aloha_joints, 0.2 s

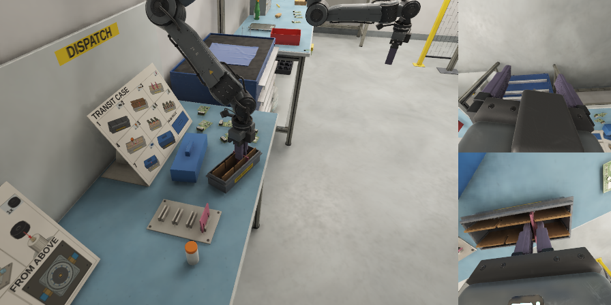R joints -47 33 9 100 -40 -43 55, 109 -426 61, 0 -1 -100, 12 99 -1, 14. L joints 7 3 12 93 9 -101 -22, 461 363 218, 0 0 -100, 0 -100 0, 94. Torso joints 739. Base. Camera 465 -1112 708, -39 66 -64, 86 51 -1
[0.125, 0.058, 0.218, 1.624, 0.156, -1.760, -0.376, 1.00, -0.823, 0.569, 0.164, 1.738, -0.702, -0.746, 0.967, 0.15, 0.739, 0.000, 0.000, 0.000]

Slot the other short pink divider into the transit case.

[0.124, 0.057, 0.217, 1.623, 0.156, -1.759, -0.376, 1.00, -0.849, 0.574, 0.195, 1.784, -0.740, -0.757, 1.001, 0.15, 0.739, 0.000, 0.000, 0.000]
